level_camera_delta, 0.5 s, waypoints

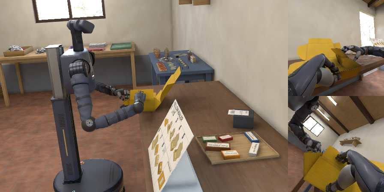R -78 664 1931, 5 62 79, 3 -79 61, 83, tips 15 -2 125, 21 96 125, 4 96 126, -13 96 122, -28 96 107. L -172 686 2050, 36 56 -74, -79 60 7, 0, tips 16 -38 124, 21 -49 125, 6 -50 125, -12 -51 121, -28 -50 109. Base. Camera 1517, -2 31 95, 100 6 0

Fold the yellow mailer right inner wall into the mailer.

R500501500500500500499t500500500i500500499m499499500r500500500l500501500 L505497499500500512501t506461477i498524487m499512493r500503499l501503499 B500500500
